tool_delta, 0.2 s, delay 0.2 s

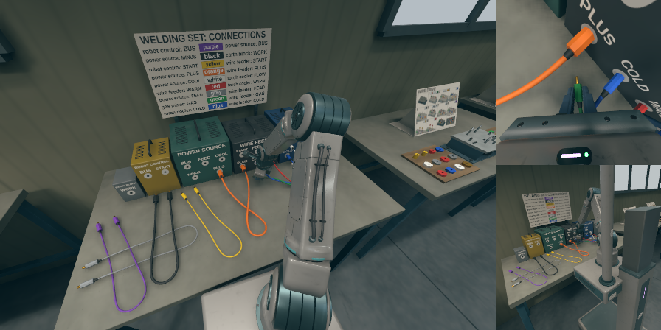R 53 657 636, -13 94 31, 32 -25 91, 15. Base. Camera 680, 0 67 74, 100 0 0

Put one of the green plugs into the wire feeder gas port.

R500496501505503502485 B500500500
